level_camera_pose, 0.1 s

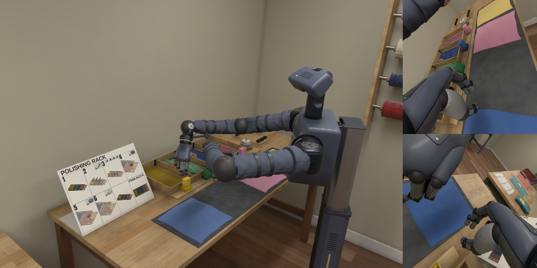R -49 843 1567, 0 100 -1, -18 -1 -98, 25, tips 15 27 124, 23 67 126, 6 66 125, -10 40 66, -21 39 60. L 97 844 1529, 0 100 0, -19 0 -98, 22, tips 15 -28 124, 24 -65 125, 7 -66 125, -10 -40 66, -22 -39 59. Base. Camera 1009, 1 38 93, 100 -4 0
R488711642500600499482499402025t500500500i500500500m500500500r500500500l500500500 L524711632500600500481500402022t500500500i500500500m500500500r500500500l500500500 B500500500

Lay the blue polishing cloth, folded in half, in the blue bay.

R488711641500600499481499402026t500499500i500501500m500502500 L524711631500600500481500402025t500503500i500498500m500498500l501500499
